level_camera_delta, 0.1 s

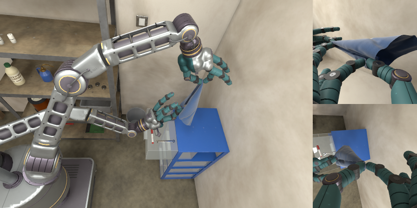R 319 622 621, 50 85 14, 86 -49 -10, 0, tips 0 -13 233, 37 125 232, 0 14 236, -37 125 232. L 256 885 612, 82 -52 23, 51 85 12, 0, tips 0 18 230, 37 -124 232, 0 -10 231, -37 -124 232. Camera 2049, 10 81 58, 99 -13 0

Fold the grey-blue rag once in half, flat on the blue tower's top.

R516506498493487497500t500516493i500500500m500476489r500500500 L502499499490505503500t500490496i500500500m500512495r500500500
